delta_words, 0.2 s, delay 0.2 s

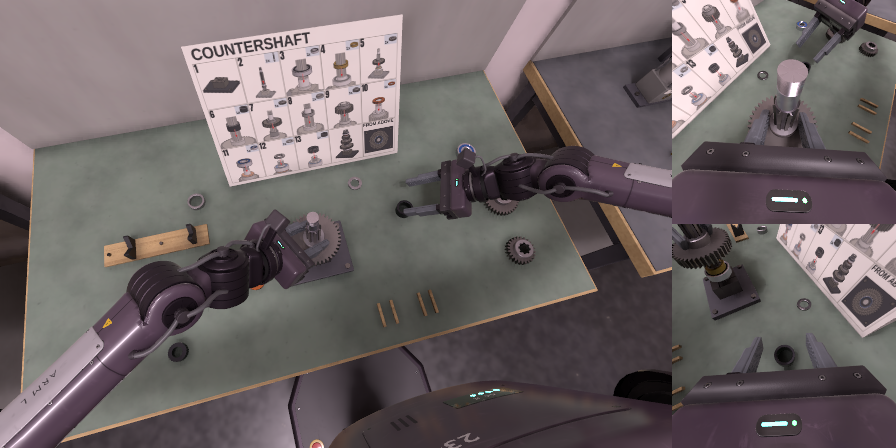R 195 654 310, -76 64 10, 14 0 99, 62. L -15 598 199, 57 64 52, 67 0 -74, 41. Base. Camera 1577, 4 94 35, 100 -5 0

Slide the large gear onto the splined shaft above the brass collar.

R right 0 open 10 L left 1 down 16 near 1 tipaway 0 close 10 B500500500
